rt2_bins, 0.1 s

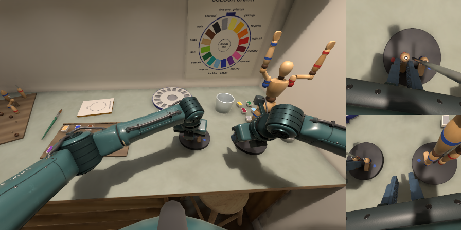R 468 -230 89, 51 8 -85, 16 -99 0, 23. L 526 -69 28, 34 -8 -94, -22 -98 0, 15. Base. Head 0 41. Camera 113 0 503, 75 0 -66, 0 -100 0

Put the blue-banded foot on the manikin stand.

0 128 128 128 128 128 128 202 128 128 130 128 128 128 255 128 128 128 128 128
